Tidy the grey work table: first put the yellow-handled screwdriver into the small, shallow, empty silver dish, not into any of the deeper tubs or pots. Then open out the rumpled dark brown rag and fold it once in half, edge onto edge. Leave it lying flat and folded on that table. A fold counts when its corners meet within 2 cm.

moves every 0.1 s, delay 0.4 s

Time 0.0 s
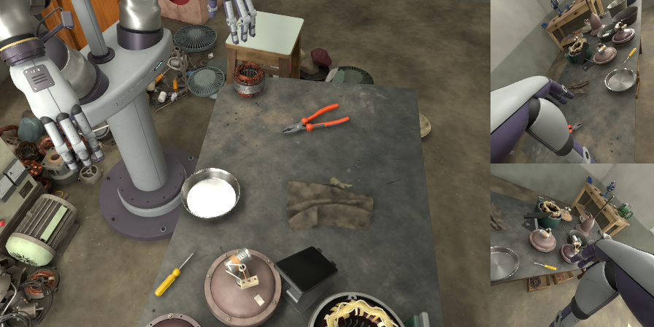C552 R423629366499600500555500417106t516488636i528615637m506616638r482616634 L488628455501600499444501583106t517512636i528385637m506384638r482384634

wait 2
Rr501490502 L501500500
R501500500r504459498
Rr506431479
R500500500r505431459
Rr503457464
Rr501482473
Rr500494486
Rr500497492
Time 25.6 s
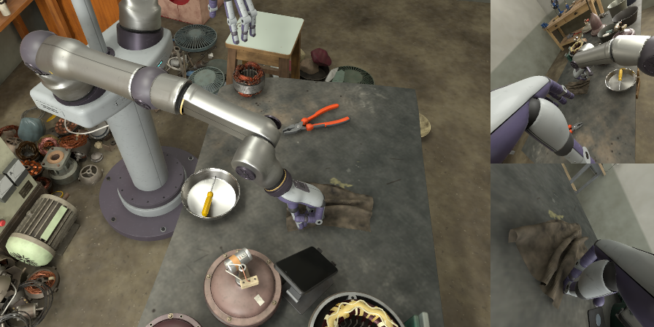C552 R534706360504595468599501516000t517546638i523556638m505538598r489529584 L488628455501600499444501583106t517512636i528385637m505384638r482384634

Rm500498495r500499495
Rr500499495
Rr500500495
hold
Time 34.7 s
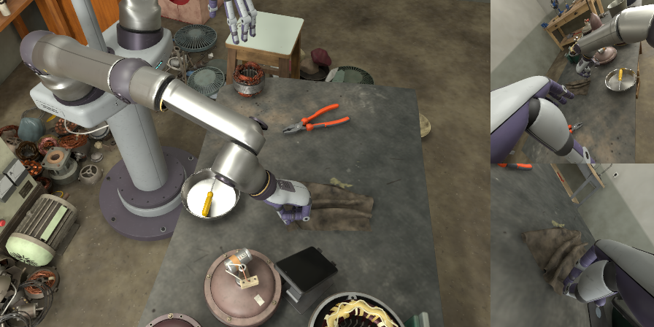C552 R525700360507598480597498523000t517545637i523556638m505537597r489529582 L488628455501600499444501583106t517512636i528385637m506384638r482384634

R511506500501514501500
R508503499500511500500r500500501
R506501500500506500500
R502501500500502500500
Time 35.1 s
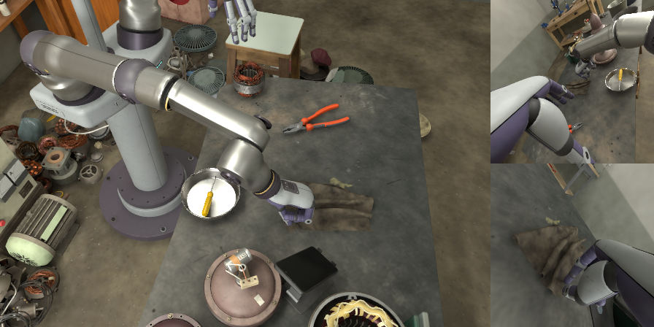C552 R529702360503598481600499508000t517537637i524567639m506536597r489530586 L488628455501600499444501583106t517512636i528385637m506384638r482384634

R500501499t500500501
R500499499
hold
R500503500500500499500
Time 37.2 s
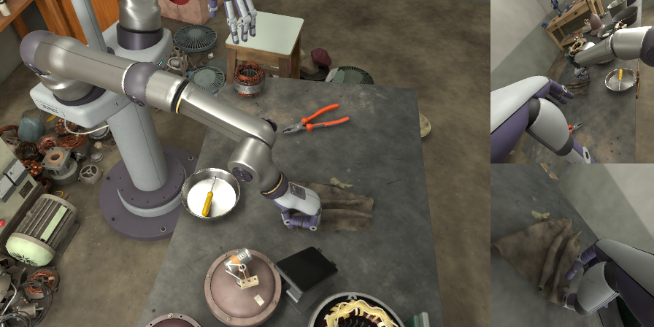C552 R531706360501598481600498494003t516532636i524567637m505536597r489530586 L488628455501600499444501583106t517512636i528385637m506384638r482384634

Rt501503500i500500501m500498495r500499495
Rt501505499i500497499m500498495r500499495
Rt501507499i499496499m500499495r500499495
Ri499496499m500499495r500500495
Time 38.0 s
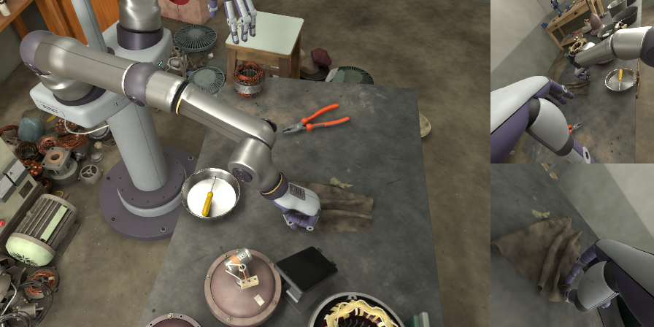C552 R531706360501598481600498494000t516541635i523558635m505533587r489527574 L488628455501600499444501583106t517512636i528385637m505384638r482384634

R500503501t501506499m500499495
R500502501m500500496
R501501501
R501501501i500496499
R500500501
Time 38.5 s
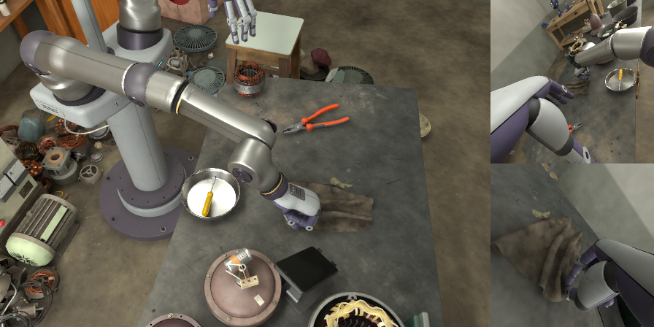C552 R531706360501598481600498494000t516542634i523557635m505532582r489528571 L488628455501600499444501583106t517512636i528385637m506384638r482384634

R500499500t502506498
R500497500i500495498
R500495500t501505499i500497499
R498492499t501501500i500500501
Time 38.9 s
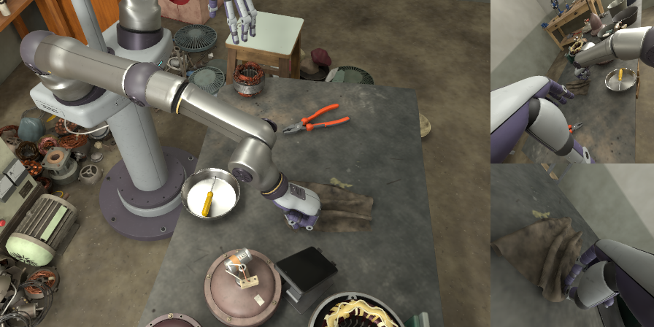C552 R531706360501598481600498494000t516543635i523557635m505532580r489528571 L488628455501600499444501583106t517512636i528385637m506384638r482384634

R495491498t501500501i500501501m500500501r500500501
R492489496t501501500m500500503r500500502
R491490496t500502500i500499500m500500504r500500503
R494493497
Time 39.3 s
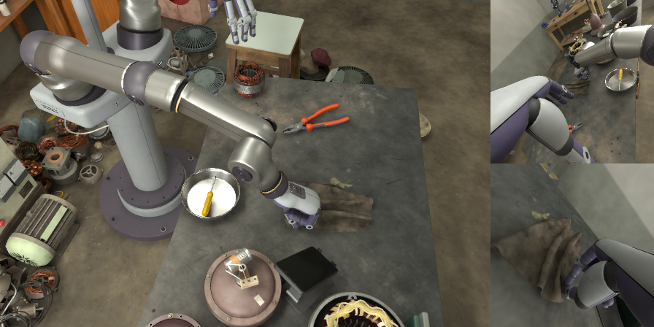C552 R531705360501598482600498494000t516543635i523557636m506532580r489528571 L488628455501600499444501583106t517512636i528385637m506384638r482384634

Rm500500503r500501502
Rt500503499
Ri500498499r500500501
Rr500500501
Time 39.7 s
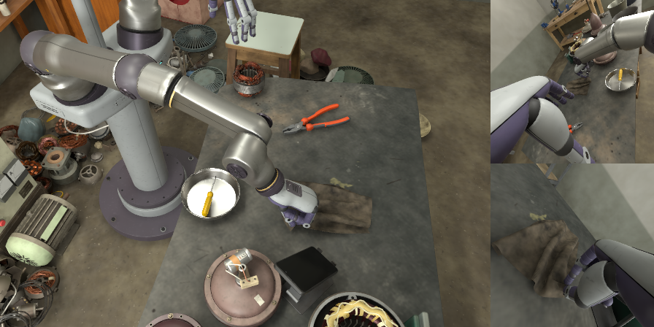C552 R528700358501598481600498494000t517543636i523558637m506533582r489528573 L488628455501600499444501583106t517512636i528385637m506384638r482384634

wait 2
Lm500502500
Lm500514501r501512502
Lm500547492r503538499
Lm500569472r506572475
Li500501500m500559465r505571456
Lr503545459
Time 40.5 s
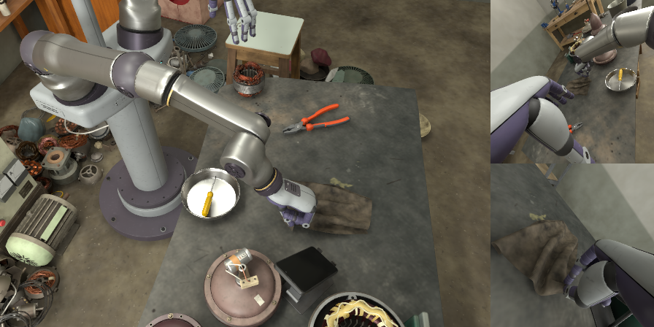C552 R528700358501598482600498494000t517543636i523558637m506533583r489529575 L488628455501600499444501583106t517512636i528385637m506388638r483386634

Lr501514480
Lm500505492r500504491
Lt500499500i500502501r500502495
R495500497 L506502489500499500500t500494501i499510501r500502495
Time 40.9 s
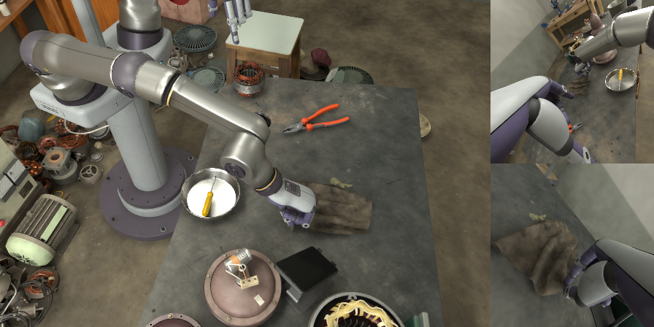C552 R528700358501598482600498494000t517543636i523558637m506533583r489529575 L488628455501600499444501583075t517512636i528386637m505456610r489461605

R487500493500501500500 L515504475500496500500t500488501i499514501
R482500490 L521507466501495500500t500485501
R481500491500501501500 L524510463501494500500t500487500i499510499
R480500491500502501500 L525514461500493500500t500489500i499510500
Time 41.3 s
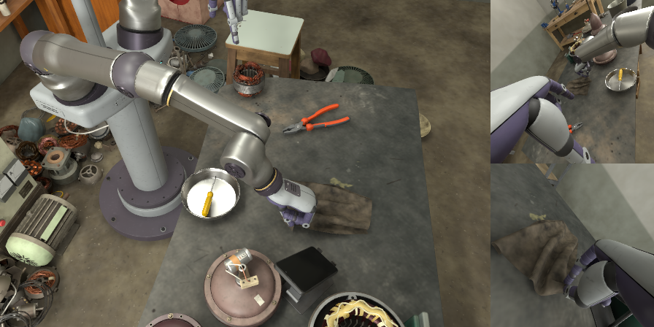C552 R528700358501598482600498494000t517543636i523558637m506533583r489529575 L489627455501600499444501583070t517512636i528387638m506463600r489469590

R480499492500502501500 L524516463500493500500t500488500i499511500
R480500492500501501500 L523519464500493500500t500488500i499512500
R481500494500501501500 L523523465500493500500t500489500i499511500
R480499495500501501500 L522526467500493500500t500490500i499512500
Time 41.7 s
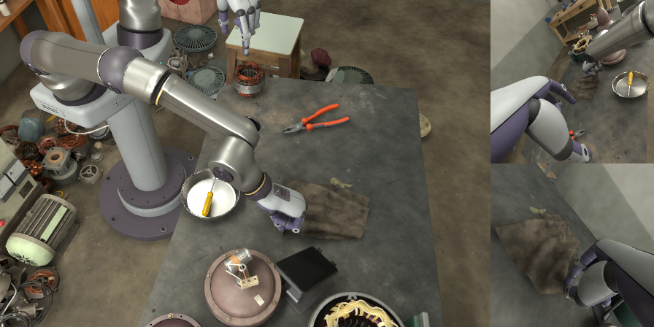C552 R520700355500598481600499492000t517543636i523558637m506533583r489529575 L498631440500600501438499578046t517495637i527403638m505463599r489469589

R479499496500502501500 L521528469500493500500t500491500i499512500
R479500496500503501500 L519531471500493499500t500491500i500506500
R479500497 L518534472500493499500t500491500i500506500
R479499499501502500500 L517536476500493499500t500495499i499509498m500501499r500500499
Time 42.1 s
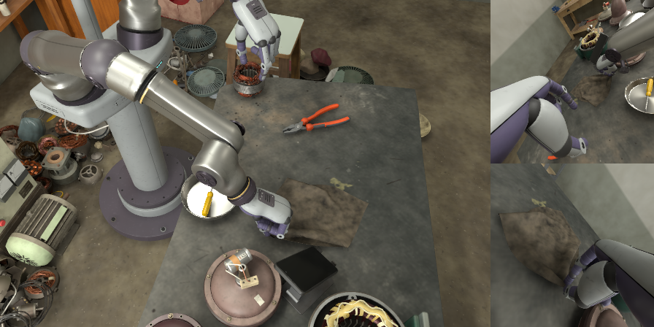C552 R511700352499598481600499490000t517543636i523558637m505533583r489529575 L508640424498600501430498571025t517482637i525417638m506463599r489469589

R479499500 L516538478500493500500t500501500i500502500m500500499
R479499500502500501500 L514541480499493500500t500500499i500501500
R479500500 L512542483499494499500t501487497i499511497m500501497r500501497
R480499500502500501500t500503499i500497499 L511543487500494499500t500497500i500499500m500500501r500500501
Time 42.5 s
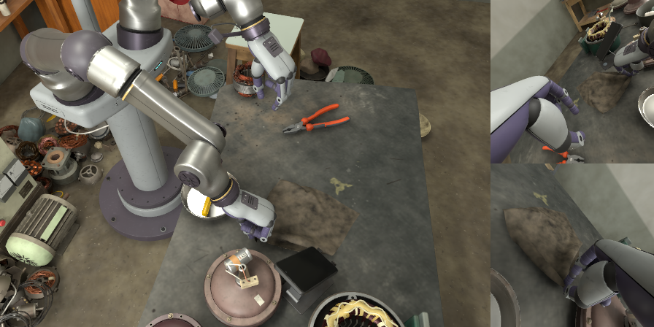C552 R502700350497598481599500487000t517543636i523558637m505533583r489529575 L516654412498600502423497563010t517471637i524427638m506463599r489469589

R480499500502501501500t500502500i500498500r500500499 L510544489500494499500t500495499i499505498m500500499r500500499
R486500501 L506539492500495499500t499505502i501493502m500499502r500499502
R494500500 L503533495r500500501
Rt500504499i500498499r500500501 L501521498499499500500
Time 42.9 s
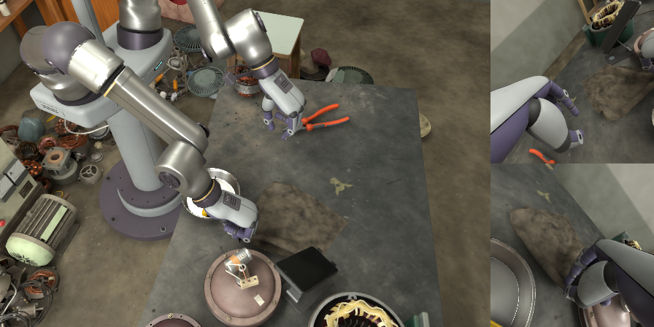C552 R493700350497599484599501487000t517543636i523558637m505533583r489529575 L522673404498600502417497555000t517465635i524435637m505464597r489470587

Ri500497499
L500501500500500500500i500499500
hold
L500500499
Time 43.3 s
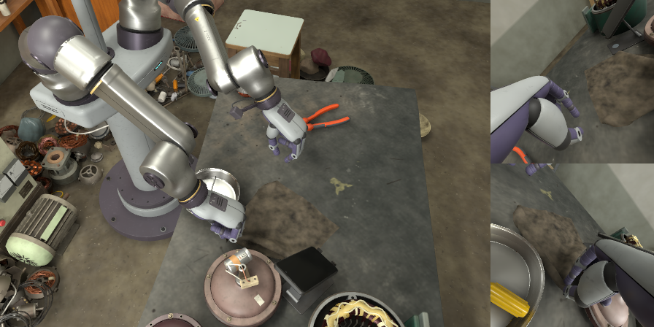C552 R488699350496599485599502486000t517543636i523558637m505533583r489529574 L524689401498600502413498550005t516468637i524430638m505463598r489469588

hold
hold
L501501496498501496500
L501503491495501491500
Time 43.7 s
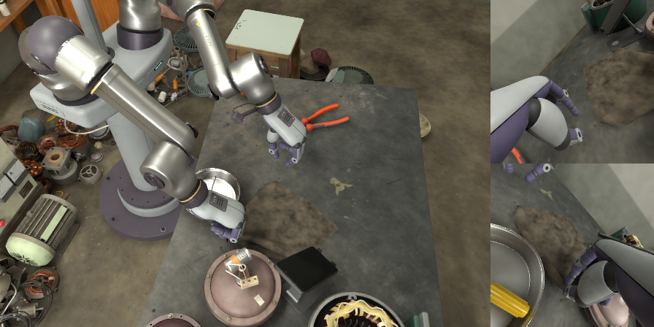C552 R488699350496599485599502486000t517543636i523558637m506533583r489529575 L524690401498600501413498550006t516469637i524429638m506463599r489470588

L501505487493502489500
L500507484491503487500
L499508483491504487500
L498508483491504487500
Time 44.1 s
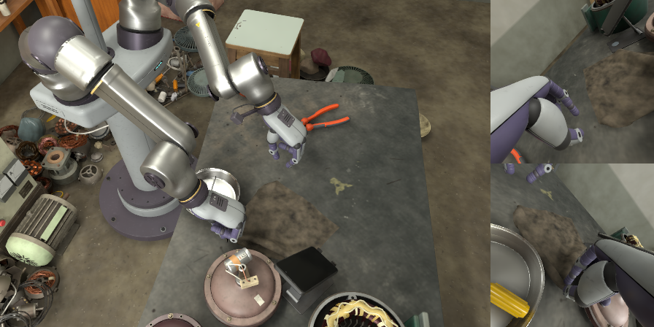C552 R488699350496599485599502486000t517543636i523558637m505533583r489529575 L525690399502600499414502550006t516469637i524429638m505463599r489470588

L499508484491503487500
L500509486491503488500
L501508489492503490500
L500508491494503492500
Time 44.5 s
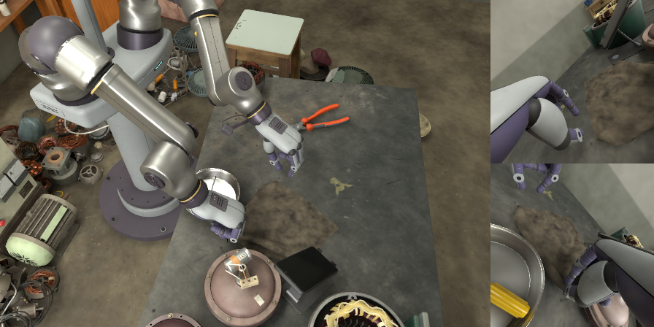C552 R488699350496599485599502486000t517543636i523558637m505533583r489529575 L525692392521597487419525553006t516469637i524429638m506463599r489470588

L501511494
L501514496
L501509498499500500500
hold
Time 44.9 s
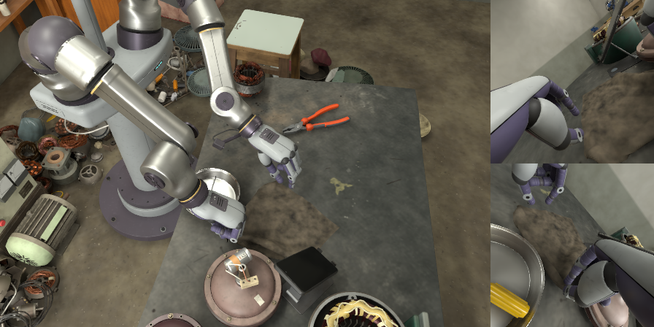C552 R488699350496599485599502486000t517543636i523558637m506533583r489529575 L525696386536590474427544552006t516469637i524429638m505463599r489470588

hold
hold
L500500500
L500501500
